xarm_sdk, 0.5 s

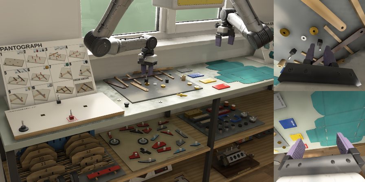R 165 -447 189, 0 0 -100, 0 -100 0, 94. L 202 86 68, 0 0 -100, 87 49 0, 29. Base. Camera -1130 929 600, 80 -47 -38, -50 -87 2
right.set_servo_cartesian([164.8, -446.8, 189.3, -179.9, 0.2, 0.1])
right.set_gripper_position(850)
left.set_servo_cartesian([202.2, 86.0, 67.9, -180.0, -0.4, 119.3])
left.set_gripper_position(260)
base.move(0.0, 0.0, 0.0)

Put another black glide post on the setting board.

left.set_servo_cartesian([203.6, 88.3, 55.0, -180.0, -0.3, 118.7])
base.move(0.1, -0.2, 0.0)
